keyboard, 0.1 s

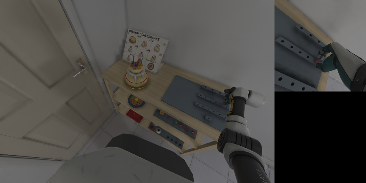R 627 633 369, 0 100 0, 53 0 85, 16, tips 15 31 125, 23 62 125, 6 62 125, -10 40 66, -22 40 60. Base. Camera 695, 0 80 59, 100 0 0

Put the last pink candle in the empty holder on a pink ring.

> x6 thumb 0 6 -1 index 0 -4 0 middle 0 -5 0
